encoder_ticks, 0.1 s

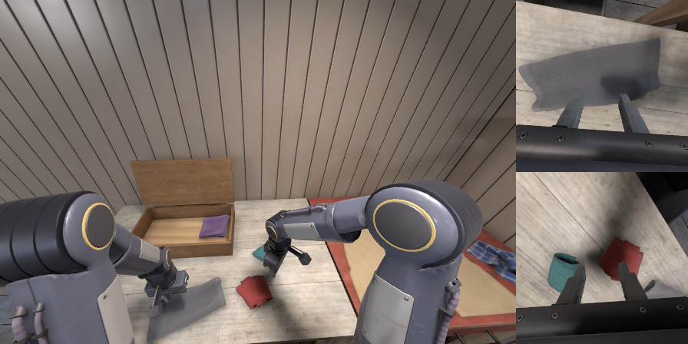R joints -33 28 -13 117 -18 44 -18, 372 -95 176, 0 0 -100, -81 59 0, 45. L joints -28 30 -44 130 2 24 -11, 334 256 107, 0 0 -100, -5 100 0, 47. Torso joints 563. Base. Camera 61 -6 795, 83 -6 -56, -8 -100 0
1672,2367,1903,3383,1841,2550,1841,45,1730,2387,1544,3524,2074,2317,1928,47,563,0,0,2048

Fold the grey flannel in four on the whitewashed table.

1660,2410,1936,3350,1838,2554,1808,45,1777,2374,1570,3513,2034,2322,1844,47,563,0,0,2048
